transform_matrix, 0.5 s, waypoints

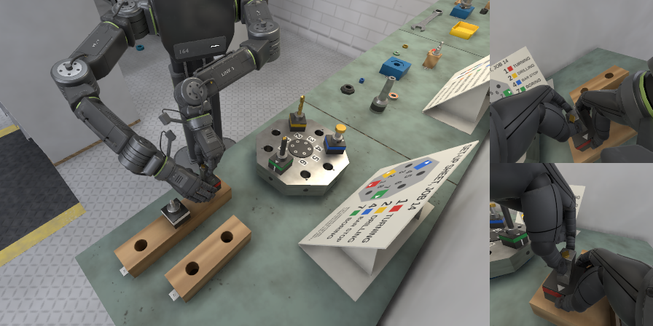R 631 -138 108, -23 52 -82, 91 41 0, 50, tips 13 9 105, 17 71 105, 3 71 105, -11 72 102, -23 67 92. L 625 -132 162, 10 -23 -97, -91 -41 0, 6, tips 12 -27 104, 13 -52 105, 5 -38 53, -9 -35 47, -18 -35 43. Base. Camera 1067 -194 720, -59 24 -77, 36 93 1
right matrix: -0.332 0.914 -0.232 0.631 0.752 0.405 0.521 -0.138 0.570 -0.001 -0.822 0.108; gripper: 0.050; thumb: 0.013 0.009 0.105; index: 0.017 0.071 0.105; middle: 0.003 0.071 0.105; ring: -0.011 0.072 0.102; little: -0.023 0.067 0.092
left matrix: 0.396 -0.913 0.101 0.625 -0.883 -0.409 -0.230 -0.132 0.251 0.001 -0.968 0.162; gripper: 0.006; thumb: 0.012 -0.027 0.104; index: 0.013 -0.052 0.105; middle: 0.005 -0.038 0.053; ring: -0.009 -0.035 0.047; little: -0.018 -0.035 0.043
base: 0.000 0.000 0.000

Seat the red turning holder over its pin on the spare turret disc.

right matrix: -0.333 0.914 -0.231 0.628 0.752 0.405 0.521 -0.133 0.570 0.000 -0.822 0.164; gripper: 0.035; thumb: 0.017 0.051 0.090; index: 0.017 0.048 0.101; middle: 0.003 0.057 0.102; ring: -0.010 0.067 0.102
left matrix: 0.396 -0.913 0.102 0.620 -0.883 -0.408 -0.231 -0.127 0.252 0.001 -0.968 0.219; gripper: 0.000; thumb: 0.018 -0.063 0.084; index: 0.021 -0.017 0.083
